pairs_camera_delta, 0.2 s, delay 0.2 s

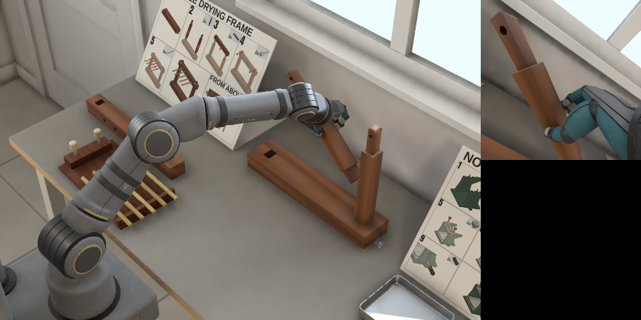R 201 -74 1757, -1 55 83, 82 -47 32, 29, tips 13 15 105, 17 56 105, 3 57 105. Base. Camera 1280, -2 -74 -67

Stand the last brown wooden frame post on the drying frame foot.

position x=-36 y=-26 z=-5 rotation rx=+11.6 ry=-7.4 rz=+6.7 grip=-15 thumb thumb_x=+1 thumb_y=+20 thumb_z=-5 index index_x=+0 index_y=-13 index_z=-4 middle middle_x=+0 middle_y=-7 middle_z=-2 | base forward=+0 left=+0 turn_left=+0.0
